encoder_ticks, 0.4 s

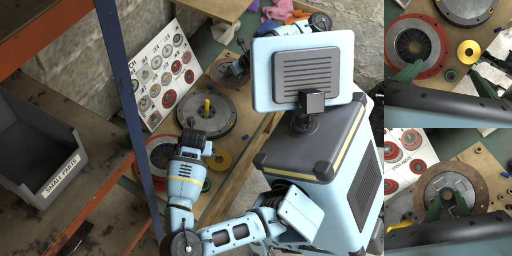R joints 150 52 -100 125 -105 91 -88, 522 -253 152, 53 -19 -83, -34 -94 0, 31. L joints 151 59 -92 126 112 -79 5, 423 190 173, 15 -30 -94, -89 -45 0, 110. Torso joints 307. Base. Camera 89 724 1237, 31 -48 -82, -84 -55 0
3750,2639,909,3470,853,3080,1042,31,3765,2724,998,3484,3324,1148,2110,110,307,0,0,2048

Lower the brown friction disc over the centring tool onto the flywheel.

3766,2512,936,3433,898,3113,1122,1,3768,2725,1000,3484,3327,1146,2110,110,305,0,0,2048
